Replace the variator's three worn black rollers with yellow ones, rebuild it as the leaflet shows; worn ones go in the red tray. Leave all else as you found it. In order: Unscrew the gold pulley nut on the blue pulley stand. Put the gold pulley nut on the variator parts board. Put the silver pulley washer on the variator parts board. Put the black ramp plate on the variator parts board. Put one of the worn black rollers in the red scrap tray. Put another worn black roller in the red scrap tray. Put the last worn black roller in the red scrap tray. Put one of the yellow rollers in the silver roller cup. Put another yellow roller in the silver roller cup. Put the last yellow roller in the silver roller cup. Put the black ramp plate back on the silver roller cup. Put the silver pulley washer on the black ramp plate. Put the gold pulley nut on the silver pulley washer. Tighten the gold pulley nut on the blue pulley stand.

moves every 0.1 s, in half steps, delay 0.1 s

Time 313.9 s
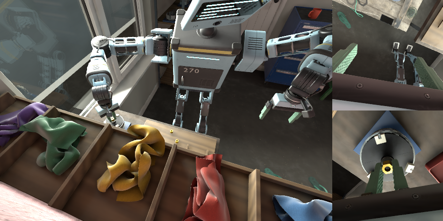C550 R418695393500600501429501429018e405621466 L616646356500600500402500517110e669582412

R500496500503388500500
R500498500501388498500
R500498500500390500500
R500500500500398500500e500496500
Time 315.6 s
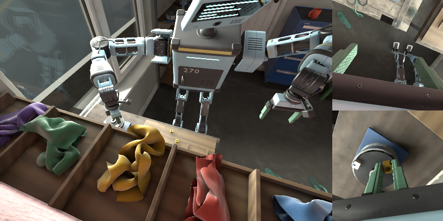C550 R430693387500600501544501410018e407618457 L617646356500600500402500517110e669582412

R592530460
R592530460
R590528459
R590530459e547502420
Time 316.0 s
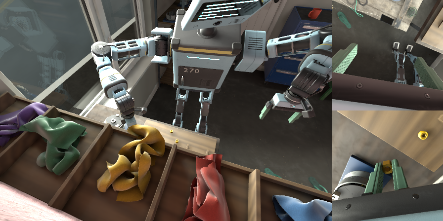C550 R450699378500600501544501410018e414617440 L617646356500600500402500517110e669582412

R591530462e553504422
R589528460e556512427
R590526459500498497500e560514433
R587530463
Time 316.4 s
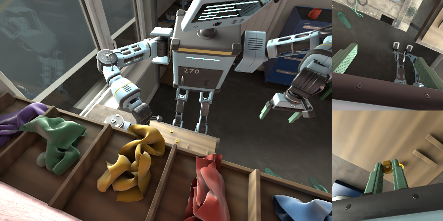C550 R469706369499600501543501410018e425619423 L617646356500600500402500517110e669582412

R577528466
R553530478
R528532486
R511532496
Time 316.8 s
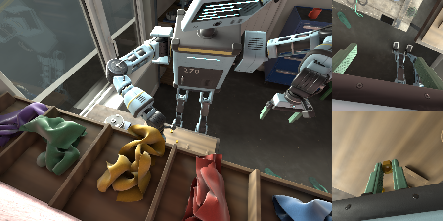C550 R485712362500600502544501410018e437624411 L617646356500600500402500517110e669582412

R501528498
R500518500
hold
hold
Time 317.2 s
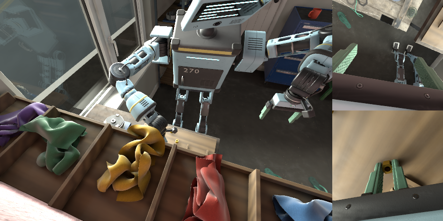C550 R487718361500600501544501410018e439627409 L616646356500600500402500517110e669582412

R500500500
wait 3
R500500500500500500514
R500500500500500500511
hold
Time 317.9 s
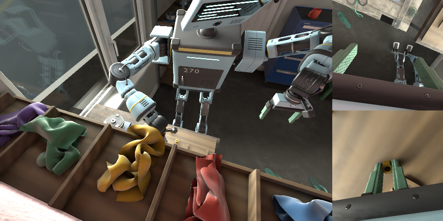C550 R487718361500600501544501410019e439627409 L617646356500600500402500517110e669582412

hold
R500490500
R499466502
R499436502500502500500
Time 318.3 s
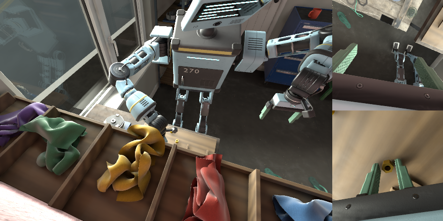C550 R487716361500600501544501410029e439627410 L617646356500600500402500517110e669582412

R499410502
R488398506500510500500
R466404514500530500500e469442534
R442426526502554501500e455454548
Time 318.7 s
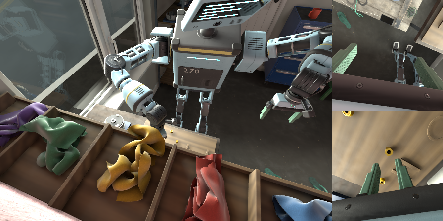C550 R485697362501600501538500408029e435618413 L617646356500600500402500517110e669582412

R416458536502576501500e441478563
R401484542502588501500e435494574
R396496543500594500500e440496577
R397500544500594500500
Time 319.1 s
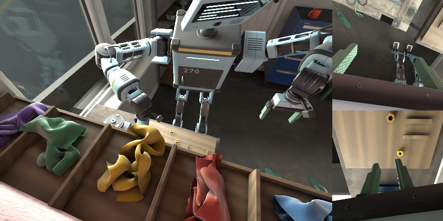C550 R466688371500600501481501402029e423611426 L616646356500600500402500517110e669583412

R399502545502594501500
R397498544502594501500
R397500544502594501500e463510580
R397500544500594500500e469512579
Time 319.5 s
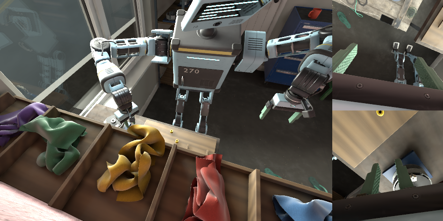C550 R444688381501600501421501439029e412613444 L617646356500600500402500517110e669583412

R397500544499594502500e475514574
R404506542502588501500e480526568
R421510533502574501500e485530555
R442518526502554501500
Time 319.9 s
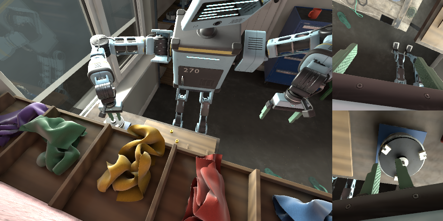C550 R423689390501600501400501502029e407617461 L617646356500600500402500517110e669582412

R473510512499526502500
R493502502
R501500498502500501500
hold
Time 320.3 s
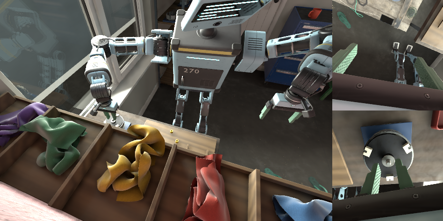C550 R418691392500600501402500520029e405620466 L617646356500600500402500517110e669582412

hold
hold
hold
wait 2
R499510504500500500509
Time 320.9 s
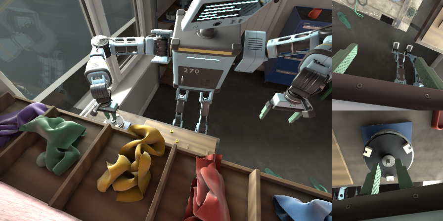C550 R418691392500600501402500520029e406620465 L617646356500600500402500517110e669582412

R498520509
R499528507
R500530503
R500520500
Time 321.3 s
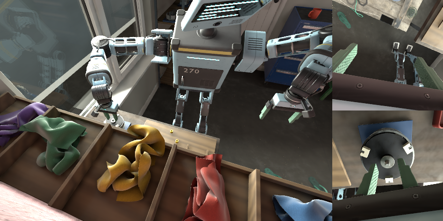C550 R418695393500600501402500520038e405621466 L617646356500600500402500517110e669582412

hold
R500500500
hold
R500500500500500500484
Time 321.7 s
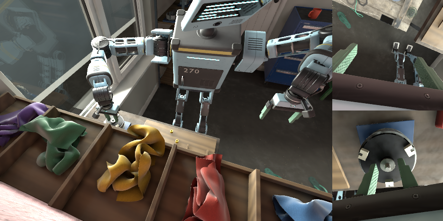C550 R418697393500600501402500520038e405622465 L617646356500600500402500517110e669582412

hold
hold
hold
hold
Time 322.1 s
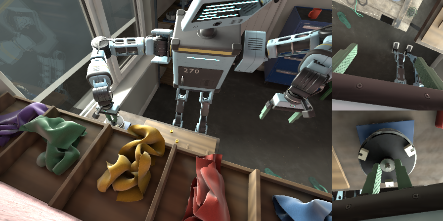C550 R418697393500600501402500520027e405622465 L617646356500600500402500517110e669582412

R500492500
R500484500
R500480500
R500478500
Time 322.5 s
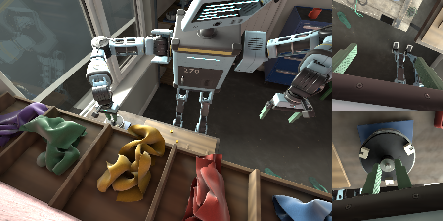C550 R418695393500600501402500520027e405621466 L617646356500600500402500517110e669582412

R508468499
R522460494
R550470488
R579490480e508482461
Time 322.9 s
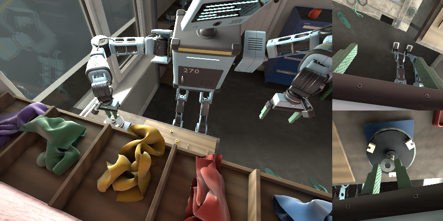C550 R421688393500600501402500520027e405620466 L616646356500600500402500517110e669582412

R595500475e512478449
R600500472e517478439
R603502471e522480433
R604502474e526482431
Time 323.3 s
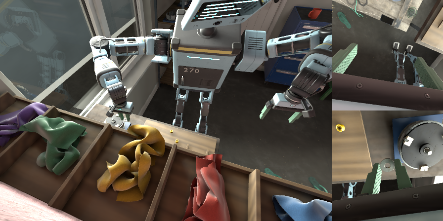C550 R442687387500600501402499520027e408616455 L617646356500600500402500517110e669582412

R605500473498500499500e533486425
R605500473e538484425
R604500474e543488425
R604496474e550486425
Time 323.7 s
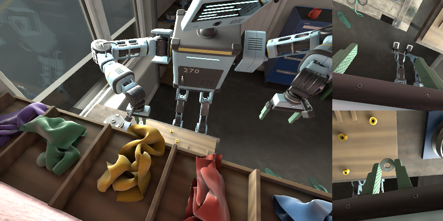C550 R464687381500600501402499520027e415613438 L617646356500600500402500517110e669582412

R605504475e557492423
R605500473e562492427
R600518476e564504431
R590534476e563514438
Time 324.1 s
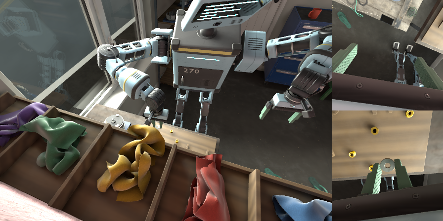C550 R487688375499600501402499520027e428610422 L617646356500600500402500517110e669583412

R563560483e550528452
R535584491e534544466
R512594497e519552479
R501592498e513550487
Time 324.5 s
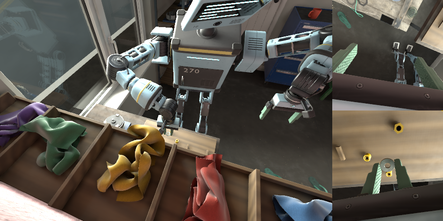C550 R499703372499600501402499520027e439616410 L617646356500600500402500517110e669582412

R498578499e509542492
R500560500e508532493
R500532500
hold
